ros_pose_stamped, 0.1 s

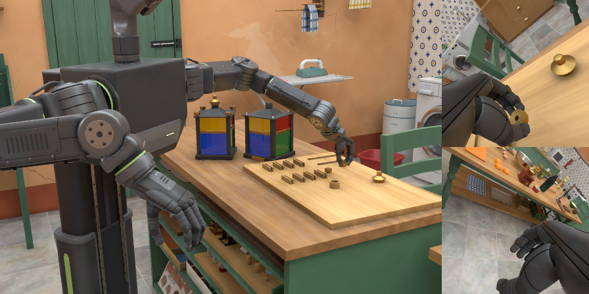R 416 -342 226, 0 0 -100, 94 34 0, 40, tips 13 13 104, 18 66 105, 3 66 106, -10 66 102, -23 68 92. L 397 643 72, 0 0 -100, -41 -91 0, 16, tips 13 -24 104, 20 -52 105, 4 -55 105, -8 -35 47, -18 -35 43. Base. Camera 848 -928 572, -49 83 -26, 87 50 -3
right_pose: {position: {x: 0.4165, y: -0.3425, z: 0.2264}, orientation: {x: 0.573, y: 0.820, z: -0.001, w: 0.000}}
right_gripper: {position: 0.0402}
right_thumb: {thumb_x: 0.0126, thumb_y: 0.0130, thumb_z: 0.1042}
right_index: {index_x: 0.0176, index_y: 0.0657, index_z: 0.1054}
right_middle: {middle_x: 0.0034, middle_y: 0.0660, middle_z: 0.1058}
right_ring: {ring_x: -0.0104, ring_y: 0.0661, ring_z: 0.1023}
right_little: {little_x: -0.0232, little_y: 0.0678, little_z: 0.0919}
left_pose: {position: {x: 0.3968, y: 0.6434, z: 0.0722}, orientation: {x: -0.978, y: 0.209, z: 0.000, w: 0.002}}
left_gripper: {position: 0.0164}
left_thumb: {thumb_x: 0.0130, thumb_y: -0.0245, thumb_z: 0.1039}
left_index: {index_x: 0.0195, index_y: -0.0523, index_z: 0.1049}
left_middle: {middle_x: 0.0045, middle_y: -0.0547, middle_z: 0.1050}
left_ring: {ring_x: -0.0081, ring_y: -0.0355, ring_z: 0.0470}
left_little: {little_x: -0.0182, little_y: -0.0354, little_z: 0.0432}
base: {forward: 0.0000, left: 0.0000, turn_left: 0.000}

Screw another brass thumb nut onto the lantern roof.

right_pose: {position: {x: 0.4163, y: -0.3423, z: 0.2265}, orientation: {x: 0.573, y: 0.820, z: -0.001, w: 0.001}}
right_gripper: {position: 0.0404}
right_thumb: {thumb_x: 0.0127, thumb_y: 0.0130, thumb_z: 0.1041}
right_index: {index_x: 0.0176, index_y: 0.0659, index_z: 0.1053}
right_middle: {middle_x: 0.0034, middle_y: 0.0659, middle_z: 0.1058}
right_ring: {ring_x: -0.0105, ring_y: 0.0668, ring_z: 0.1022}
right_little: {little_x: -0.0230, little_y: 0.0675, little_z: 0.0919}
left_pose: {position: {x: 0.3873, y: 0.6497, z: 0.0813}, orientation: {x: -0.977, y: 0.213, z: 0.001, w: 0.001}}
left_gripper: {position: 0.0017}
left_thumb: {thumb_x: 0.0139, thumb_y: -0.0384, thumb_z: 0.1004}
left_index: {index_x: 0.0186, index_y: -0.0463, index_z: 0.1029}
left_middle: {middle_x: 0.0045, middle_y: -0.0471, middle_z: 0.1020}
left_ring: {ring_x: -0.0081, ring_y: -0.0352, ring_z: 0.0471}
left_little: {little_x: -0.0179, little_y: -0.0355, little_z: 0.0432}
base: {forward: -0.0001, left: 0.0000, turn_left: 0.000}
